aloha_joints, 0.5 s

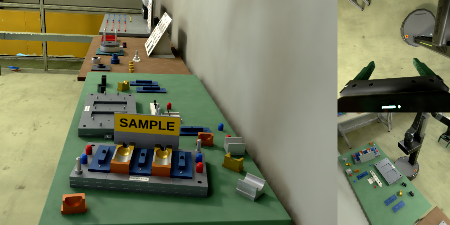R joints -120 22 85 0 73 120, -105 418 1107, 0 0 -100, 0 -100 0, 110. Torso joints 487. Base. Camera 632 -1085 1412, 12 92 -37, 99 -11 6
[-2.091, 0.382, 1.490, 0.000, 1.271, 2.091, 1.00, 0.487, 0.000, 0.000, 0.000]

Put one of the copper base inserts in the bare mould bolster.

[-2.094, 0.383, 1.489, -0.001, 1.271, 2.094, 1.00, 0.487, 0.133, 0.038, 0.008]
